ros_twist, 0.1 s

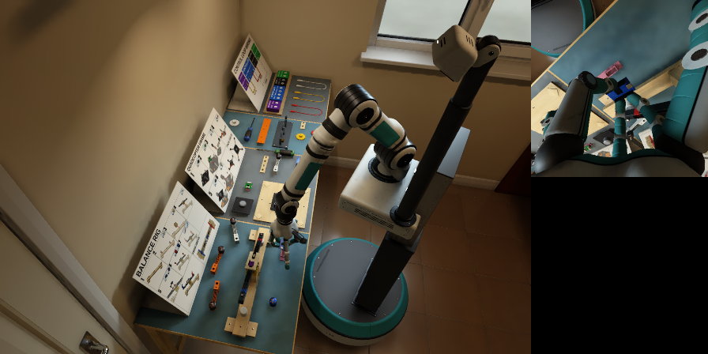R 302 376 112, -2 7 -100, 94 34 1, 23, tips 0 -19 145, 111 -36 130, 11 17 145, -10 17 145, -110 -36 130. Base. Camera -18 1058 1378, 33 -56 -76, -86 -52 1

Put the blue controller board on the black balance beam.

twist: {linear: {x: 0.015, y: 0.055, z: 0.095}, angular: {x: 0.23, y: -0.01, z: -0.01}}
gripper: {position: 0.009}
thumb: {thumb_x: 0.000, thumb_y: 0.000, thumb_z: 0.000}
index: {index_x: 0.000, index_y: 0.000, index_z: 0.000}
middle: {middle_x: 0.000, middle_y: 0.000, middle_z: 0.000}
ring: {ring_x: 0.000, ring_y: 0.000, ring_z: 0.000}
little: {little_x: 0.000, little_y: 0.000, little_z: 0.000}
cmd_vel: {linear: {x: 0.000, y: 0.000}, angular: {z: 0.00}}
